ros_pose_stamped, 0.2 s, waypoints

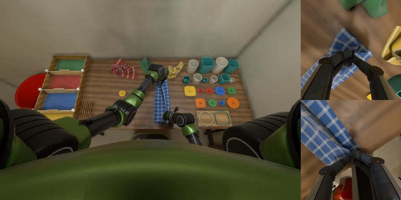R 258 -123 51, -1 0 -100, -55 -83 0, 0, tips 0 -6 147, 12 10 148, -12 11 148. L 578 -92 44, -1 0 -100, 62 -78 -1, 0, tips 0 6 146, 12 -7 147, -12 -8 147. Base. Head 0 69. Camera 88 -1 905, 36 0 -93, 0 -100 0
right_pose: {position: {x: 0.2577, y: -0.1229, z: 0.0515}, orientation: {x: -0.957, y: 0.288, z: 0.003, w: 0.001}}
right_gripper: {position: 0.0000}
right_thumb: {thumb_x: 0.0000, thumb_y: -0.0064, thumb_z: 0.1471}
right_index: {index_x: 0.0115, index_y: 0.0099, index_z: 0.1478}
right_middle: {middle_x: -0.0115, middle_y: 0.0108, middle_z: 0.1477}
left_pose: {position: {x: 0.5776, y: -0.0921, z: 0.0442}, orientation: {x: -0.945, y: -0.328, z: 0.003, w: 0.002}}
left_gripper: {position: 0.0000}
left_thumb: {thumb_x: 0.0000, thumb_y: 0.0065, thumb_z: 0.1461}
left_index: {index_x: 0.0115, index_y: -0.0065, index_z: 0.1470}
left_middle: {middle_x: -0.0115, middle_y: -0.0076, middle_z: 0.1475}
base: {forward: 0.0000, left: 0.0000, turn_left: 0.000}
head: {pan: 0.000, tilt: 1.200}

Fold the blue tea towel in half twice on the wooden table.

right_pose: {position: {x: 0.2584, y: -0.1384, z: 0.0303}, orientation: {x: -0.941, y: 0.340, z: 0.002, w: 0.002}}
right_thumb: {thumb_x: 0.0000, thumb_y: 0.0032, thumb_z: 0.1431}
right_index: {index_x: 0.0115, index_y: 0.0025, index_z: 0.1449}
right_middle: {middle_x: -0.0115, middle_y: 0.0034, middle_z: 0.1448}
left_pose: {position: {x: 0.5792, y: -0.1031, z: 0.0284}, orientation: {x: -0.925, y: -0.379, z: -0.001, w: -0.001}}
left_thumb: {thumb_x: 0.0000, thumb_y: -0.0019, thumb_z: 0.1426}
left_index: {index_x: 0.0115, index_y: -0.0005, index_z: 0.1446}
left_middle: {middle_x: -0.0115, middle_y: -0.0006, middle_z: 0.1447}
head: {pan: 0.000, tilt: 1.199}
